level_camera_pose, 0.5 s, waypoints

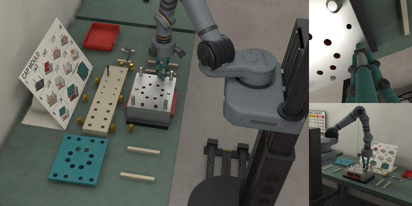R 81 1202 1410, 2 100 0, -19 1 98, 13. Base. Camera 1304, 3 70 72, 100 -4 0
R520801602502600500481501598013 B500500500

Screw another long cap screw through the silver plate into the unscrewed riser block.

R520800603502600500577499563012
